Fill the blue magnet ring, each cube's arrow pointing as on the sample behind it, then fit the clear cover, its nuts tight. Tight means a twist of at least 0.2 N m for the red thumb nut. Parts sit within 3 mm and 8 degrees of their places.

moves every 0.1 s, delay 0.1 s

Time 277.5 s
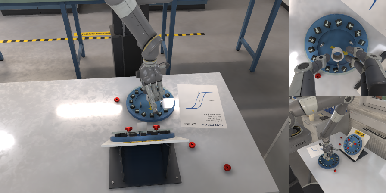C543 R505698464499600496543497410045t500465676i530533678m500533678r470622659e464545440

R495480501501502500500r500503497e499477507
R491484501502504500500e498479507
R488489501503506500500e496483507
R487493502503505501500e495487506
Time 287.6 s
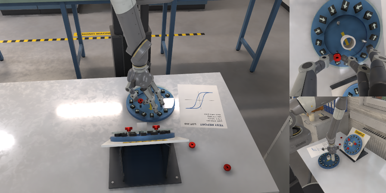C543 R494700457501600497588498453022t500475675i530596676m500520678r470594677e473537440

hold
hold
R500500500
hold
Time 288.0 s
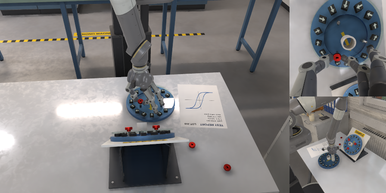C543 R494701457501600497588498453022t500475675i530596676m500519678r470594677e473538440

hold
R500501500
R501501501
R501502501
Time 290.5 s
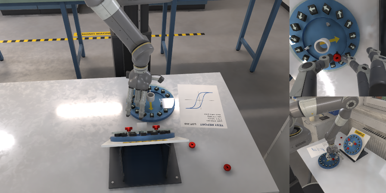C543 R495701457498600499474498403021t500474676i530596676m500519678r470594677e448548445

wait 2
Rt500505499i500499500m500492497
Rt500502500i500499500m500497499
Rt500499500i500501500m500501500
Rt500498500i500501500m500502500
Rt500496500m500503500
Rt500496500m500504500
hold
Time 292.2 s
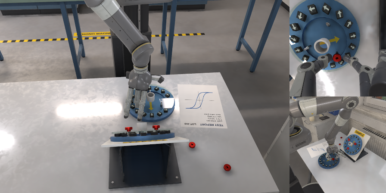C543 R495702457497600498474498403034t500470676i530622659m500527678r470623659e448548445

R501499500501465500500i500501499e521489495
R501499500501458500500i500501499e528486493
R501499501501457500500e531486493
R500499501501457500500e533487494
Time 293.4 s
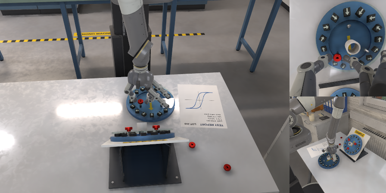C543 R494701458499600499599501483034t500470676i530625657m500527678r470624657e482537440

hold
R500500500
Rt500504500m500496500
Rt500505500m500495500
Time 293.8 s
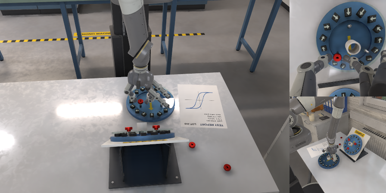C543 R494701458499600499599501483034t500470676i530625657m500527678r470624657e482537440

Rt500502500m500499500
Rt500507498i500498502m500490497r500499501
R500500500500503500500t500513496i500494505m500481493r500495504
R500500500500519500500t500517494i500493506m500476491r500492507e487502501
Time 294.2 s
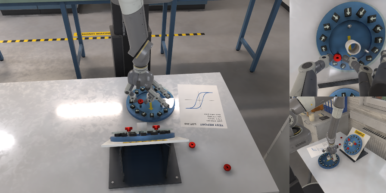C543 R494701458499600499599501483026t500474676i530624657m500523678r470624657e482537440

R500500500500535500500t500511496i500492506m500485494r500492506e477504501
R499500500500542500500t500510497i500492506m500488496r500492506e473505501
R499500500500544500500t500508498i500492506m500490497r500492506e471506502
R499500500500544500500t500507498i500492505m500491497r500492505e469507503
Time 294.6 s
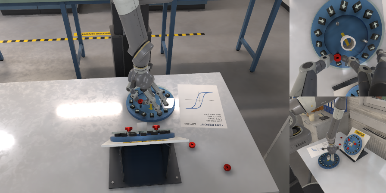C543 R494701458498600499582501442021t500476675i530616664m500520677r470615665e474538440

R499500500500543500500t500506498i500492505m500491497r500492505e468508504
R500500500500543500500t500505499i500492505m500492498r500492505e467510506
R500500500500543500500t500504499i500492505m500493498r500492505
R499500500499542499500i500492505m500494499
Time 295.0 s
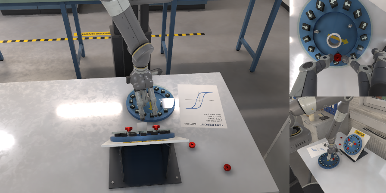C543 R495701457498600501527502404022t500476675i530606670m500521677r470606671e461542442

R499500500499539499500t500504499i500494503m500495499r500497501e468513508
R499500500500525500500t500503499i500498501m500496499r500501499e481509505
Rt500502499i500503498m500496499r500503498e494504502
Ri500508496m500498499r500506496
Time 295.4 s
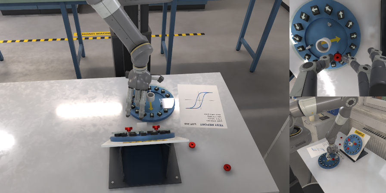C543 R495701457498600501473501404022t500476676i530598675m500521678r470600674e449546444

Rt500501499i500510494r500508495
Rt500501500i500506496m500499500r500506497
Ri500498501m500499500r500499501
Rt500499500i500493504m500501500r500494504
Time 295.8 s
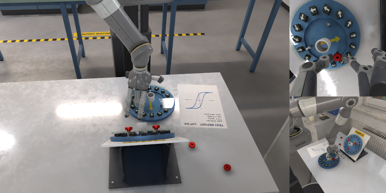C543 R495701457498600501473501404023t500475676i530607670m500522678r470608669e449546445

Rt500498500m500502500
Rt500496500m500503500
Rm500504500
Ri500506496r500506496
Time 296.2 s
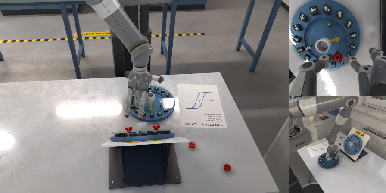C543 R495701457498600501473501404027t500473676i530601673m500524678r470603673e449546445

Ri500515491r500513491
R500500500500497500500i500516490r500514490
R500501500500482500500i500514490m500501500r500515489
R501501500500465500500i500510492r500511492
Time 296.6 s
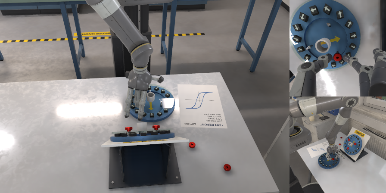C543 R495701457498600501475501403032t500471676i530613666m500527678r470613666e450546444

R501500500500458500500i500508494r500507494e529488493
R500499500500457500500i500505496r500503497e528489494
R499499501500457500500e530489495
R500499500500456500500i500501499r500502499e532490495
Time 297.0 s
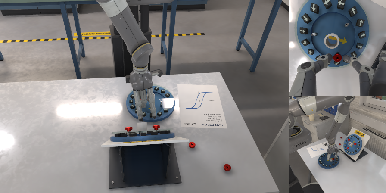C543 R495701457498600500533501406033t500471676i530624658m500527678r470623658e461542442

R501500500500457501500e532492496
R500500499500457501500e531493497
R500500500500457500500e529494498
R501499500500460500500e525495499
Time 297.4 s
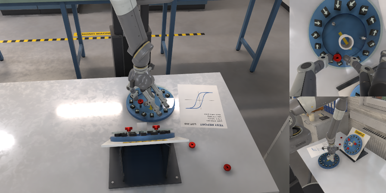C543 R494701458498600499585501447033t500471676i530625657m500527678r470625657e474538440

R500500501500476501500e516497500
R500500500e507499500
R500499500500500500500
hold
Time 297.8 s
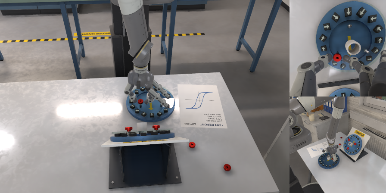C543 R494701458499600498599501483033t500471676i530625657m500527678r470625657e481537440

hold
Rt500504500m500496500
Rt500505500m500495500
Rt500505500
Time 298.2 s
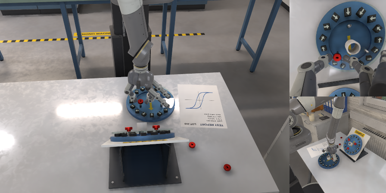C543 R494701458499600498599501483030t500472676i530625657m500526678r470625657e481537440

Rt500503499m500496499
Rt500508497i500495504m500488496r500496503
Rt500514495i500493506m500480492r500493506
R500500500500503500500t500510496i500493506m500486494r500493506
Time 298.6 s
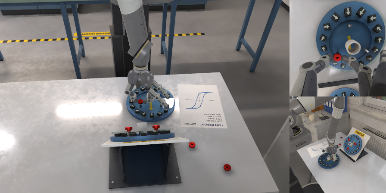C543 R494701458499600498599501483022t500475676i530622659m500520677r470623659e481537440

R500500500500518500500t500512496i500492506m500486495r500492506
R500500500500535500500i500492506r500492506
R500500500500543500500i500492506r500492506e474504501
R499500500500544500500i500492505r500492505e470505502
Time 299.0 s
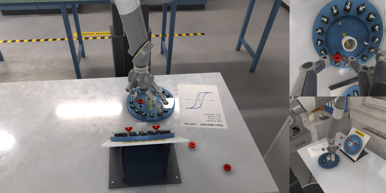C543 R494701458498600499586501449021t500476675i530613666m500520677r470613666e477538440

R500500500500543499500t500511497i500492505r500492505e469506504
R500500500500543499500t500510497i500492505r500492505e468508505
R499500499500543500500i500492505m500487495r500492505e467509505
R499500499500543500500t500509497i500493504m500487496r500493504e467511506
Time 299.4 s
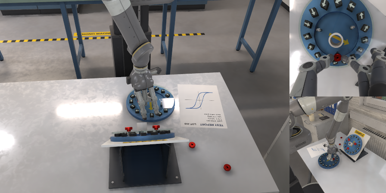C543 R495701457498600500535501406021t500476675i530604672m500520677r470604672e464540441

R500500500500543500500i500496502m500488496r500496502e467512508
R500500500500540500500t500508497m500489496e469513508
R500500500500524499500i500499500r500499500e481508505
R500501500500508499500i500498500r500498500
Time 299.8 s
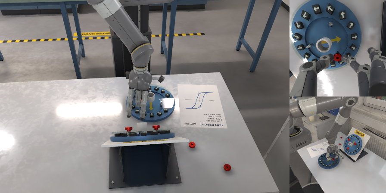C543 R495701457498600502475501403021t500476675i530599675m500520677r470599675e450546444

Rt500508498i500498501r500498501
Ri500497501r500497501
Rt500506498i500498501m500491497r500498501
Rt500502499i500499500m500497499r500499500
R500500500t500499500i500502499m500501500r500502499
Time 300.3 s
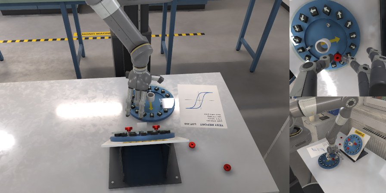C543 R495701457499600502472501404022t500476676i530595676m500521677r470595676e449546445

Rt500498500m500502500
Rt500497500m500503500
Rt500497500m500503500
hold
Rt500498500i500512494m500502500r500512494
R500500500500497500500i500519489m500502500r500517490
R500500500500481500500i500519488m500502501r500516490
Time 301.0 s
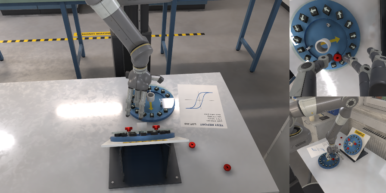C543 R495701457499600502473501404030t500472676i530599674m500525677r470599674e449546445

R500500500500465500500t500499500i500515489r500515489e524491494
R501500501500458500500i500511492r500512491e528490493
R500500501500456500500i500507494r500509493e531490493
R500500500500456500500i500504497r500505496e532490494
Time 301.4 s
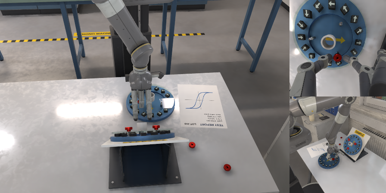C543 R495701457499600501517501401033t500471676i530621661m500527678r470619661e457543442

R500500500500457500500i500502498e532491495
R500499500500457501500i500505496e532492496
R500500500500457501500e530493497
R500500500500457500500i500502498e529494498
